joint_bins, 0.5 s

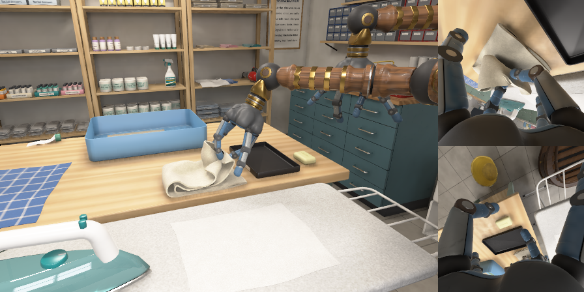R joints 31 99 -90 99 99 -88 -42, 678 -63 181, 0 0 -100, -34 94 0, 75, tips 0 -47 179, 146 0 157, 0 48 179, -145 0 158. L joints -48 80 91 90 -104 -69 52, 744 339 68, 0 52 -85, -1 -85 -52, 2, tips 0 10 175, 116 0 177, 0 -12 176, -116 0 177. Torso joints 301. Camera -67 622 424, 89 -29 -35, -32 -95 -2

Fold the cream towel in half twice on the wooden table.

128 128 128 128 128 128 128 98 128 128 128 128 128 128 128 128 128 128 128 128 134 142 137 130 137 123 116 69 128 161 138 150 128 114 128 88 145 103 128 112 129
